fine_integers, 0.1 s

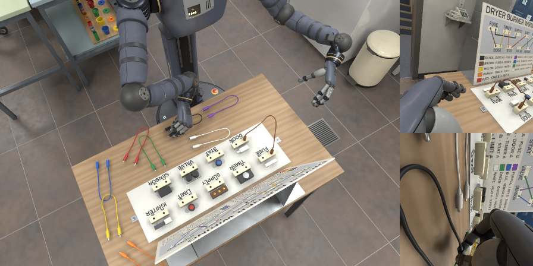R 368 -285 30, 1 -80 -60, 100 1 0, 0, tips 15 36 125, 16 58 126, 6 44 67, -10 40 60, -21 40 54. L 539 236 140, -15 -79 -59, -96 25 -9, 96, tips 15 12 123, 21 -106 124, 4 -106 125, -13 -107 122, -28 -104 102. Camera 941 -442 1131, -42 20 -89, 51 86 -4
36782,-28453,3008,16556,16753,-8184,0,1475,3609,12502,1562,5817,12640,650,4381,6708,-962,4039,5959,-2081,4003,5379,53871,23561,13956,13803,-18746,8014,9600,1505,1197,12309,2109,-10565,12424,402,-10619,12530,-1254,-10691,12154,-2814,-10437,10222

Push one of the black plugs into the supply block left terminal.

36793,-28447,3400,16551,16751,-8207,7,1554,4378,12278,1654,5023,12386,647,4449,6667,-966,4188,5928,-2153,4036,5432,53887,23599,13962,13807,-18741,8013,9600,1502,1196,12309,2111,-10564,12424,402,-10618,12530,-1256,-10691,12154,-2815,-10436,10223
